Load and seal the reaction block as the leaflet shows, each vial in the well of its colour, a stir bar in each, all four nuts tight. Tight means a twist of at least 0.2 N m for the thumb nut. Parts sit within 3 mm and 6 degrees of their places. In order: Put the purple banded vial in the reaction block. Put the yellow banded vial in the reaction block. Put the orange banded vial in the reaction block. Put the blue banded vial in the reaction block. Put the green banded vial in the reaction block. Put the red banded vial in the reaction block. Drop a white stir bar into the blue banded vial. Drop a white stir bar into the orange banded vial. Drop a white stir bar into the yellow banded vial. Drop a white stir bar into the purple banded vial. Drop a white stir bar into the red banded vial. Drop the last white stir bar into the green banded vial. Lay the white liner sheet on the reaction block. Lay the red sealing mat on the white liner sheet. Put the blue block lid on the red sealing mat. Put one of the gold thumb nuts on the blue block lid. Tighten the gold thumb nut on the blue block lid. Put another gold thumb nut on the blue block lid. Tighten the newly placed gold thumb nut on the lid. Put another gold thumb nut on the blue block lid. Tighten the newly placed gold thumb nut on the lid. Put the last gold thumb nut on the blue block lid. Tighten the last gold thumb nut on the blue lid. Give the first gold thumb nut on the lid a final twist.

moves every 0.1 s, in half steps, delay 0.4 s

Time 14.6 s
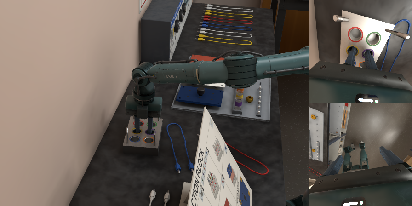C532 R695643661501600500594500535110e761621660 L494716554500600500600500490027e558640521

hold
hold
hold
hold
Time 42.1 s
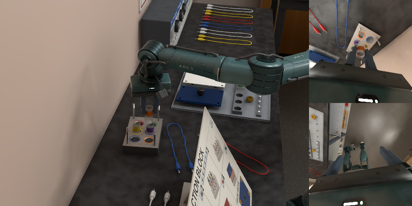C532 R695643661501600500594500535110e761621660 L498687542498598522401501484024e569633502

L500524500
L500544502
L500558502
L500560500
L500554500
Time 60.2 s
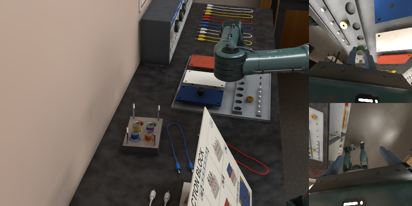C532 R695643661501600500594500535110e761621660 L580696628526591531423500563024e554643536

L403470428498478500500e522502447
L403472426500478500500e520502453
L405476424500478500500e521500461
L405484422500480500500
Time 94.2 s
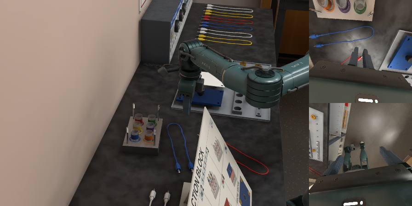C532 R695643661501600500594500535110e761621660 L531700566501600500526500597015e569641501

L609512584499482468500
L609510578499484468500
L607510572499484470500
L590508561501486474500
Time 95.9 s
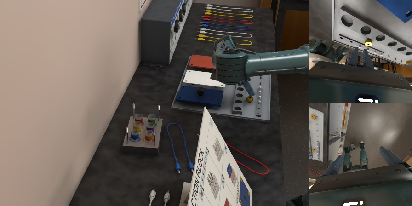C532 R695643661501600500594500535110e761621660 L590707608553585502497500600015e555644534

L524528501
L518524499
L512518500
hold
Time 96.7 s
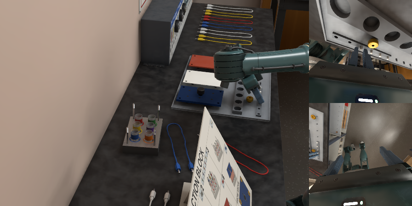C532 R695643661501600500594500535110e761621660 L600715609553585502497500600015e554645538

hold
hold
hold
hold
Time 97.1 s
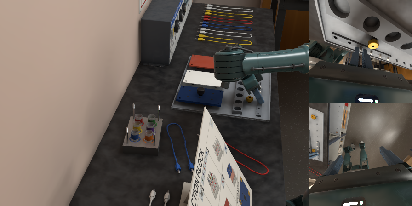C532 R695643661501600500594500535110e761621660 L600716609553585502497500600008e554645538

L500490500
L500478500
L494464498500500502500
L486454495500498504500
L461448481500498510500
L435448469499498514500
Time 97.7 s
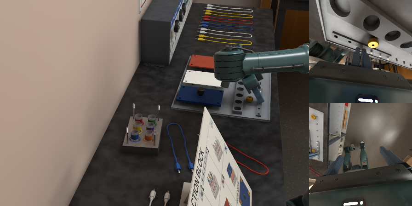C532 R695643661501600500594500535110e761621660 L600714609553585502497500600007e554645538

L410452457499498518500
L392458448499498520500
L386468444499496520500
L384474442497496520500
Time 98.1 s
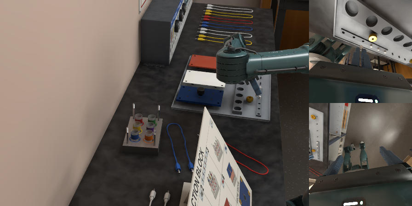C532 R695643661501600500594500535110e761621660 L594704606548588503495500600007e555643533

L380478439497496522500e520504457
L379482437497498524500e517506461
Re498502502 L379486437497498524500e517506469
L380486439497496524500e513502475
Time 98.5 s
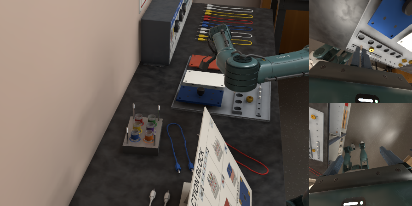C532 R695643661501600500594500535110e761621660 L571696595535594503493499600007e559641519

L378490439497496524500e509500484
L377494437497496524500e506500490
L378498439497496524500e502500496
L378500441495496524500e498500504
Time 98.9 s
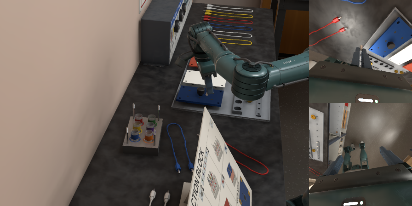C532 R695642661501600500594500535110e761622660 L545691581519598503490499600007e563642511

L378502445495498524500
L384504448497498524500
L398506456497498522500
L419506467497498518500
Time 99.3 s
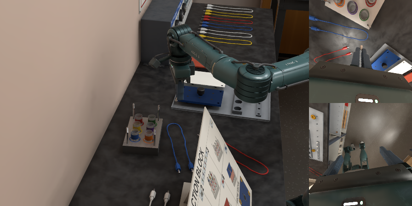C532 R695643661501600500594500535110e761622660 L519690568503600501487499599007e564642508

L445504480496498512500
L466502489498500508500
L484502495
hold
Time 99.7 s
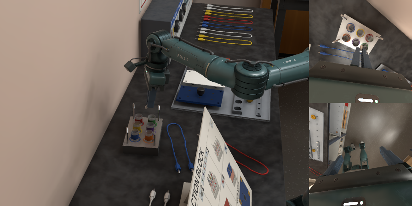C532 R695643661501600500594500535110e761622660 L496691557488599499485499599007e563641511

hold
hold
hold
L498506500
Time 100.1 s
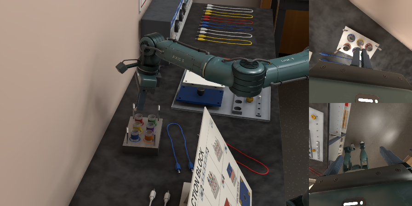C532 R695643661501600500594500535110e761622660 L490692555483599498484499599007e562641513

L498516500
L500530502
L500540500
L498540500
L498536500
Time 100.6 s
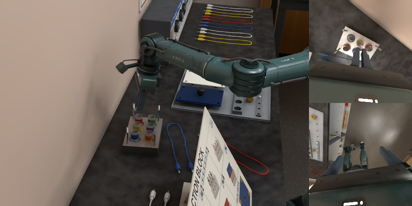C532 R695643661501600500594500535110e761622660 L490692555483599498485499599007e561641513

L500528500500498500500
L500518500
L500510500
hold
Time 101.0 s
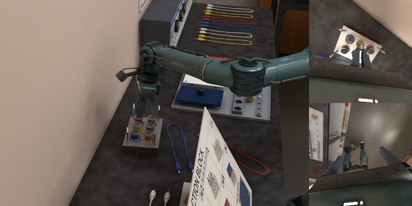C532 R695643661501600500594500535110e761622660 L490699555483599498485499599007e561641514

hold
hold
L500498500500500500508
hold
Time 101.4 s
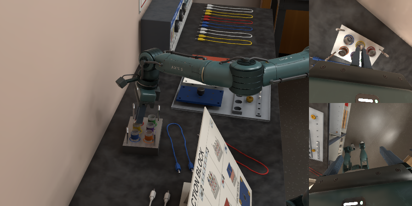C532 R695643661501600500594500535110e761622660 L490704555483599498484500599007e561641514

L500500500
hold
hold
hold
hold
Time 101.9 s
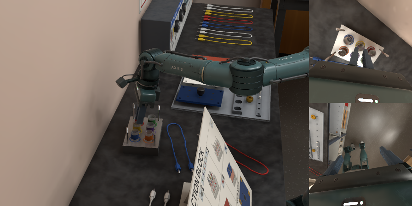C532 R695643661501600500594500535110e761622660 L490704555483599498484500599015e561641514

L500490500
L502478500
L508466502500500498500
L518462503502500496500
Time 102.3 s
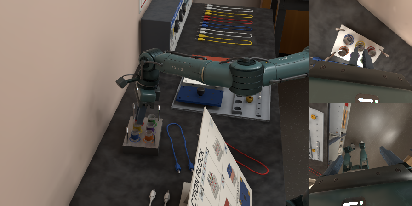C532 R695643661501600500594500535110e761622660 L490704555483599498484500599015e561641514

L548472510502498490500
Re502500500 L581486517503496484500e517508469
L607496524503496480500
L621502529505496476500
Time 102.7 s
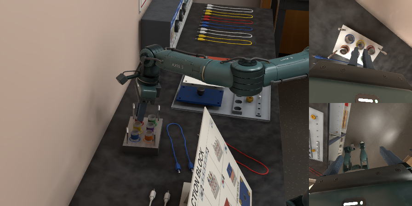C532 R695643661501600500594500535110e761622660 L491700555484599498484500599015e561641514

L628508537505496474500
L628512547505494472500
L614520562505494472500e498504506
L603524578507496472500e485506523
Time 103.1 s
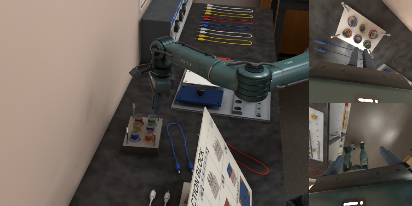C532 R695643661501600500594500535110e761622660 L506696559494600500482499598015e565642507

L598524588507496474500e477504537
L598522590507494474500
L600518588507494476500
L603518582507496476500
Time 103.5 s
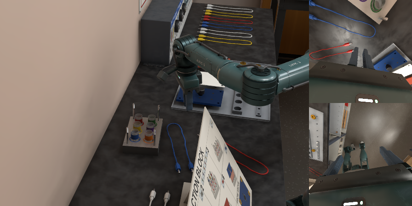C532 R695643661501600500594500535110e761622660 L532698568512599503478500598015e567642504

L605516580507496478500
L607514580505496478500
L605512574505496480500
L601510568505496484500
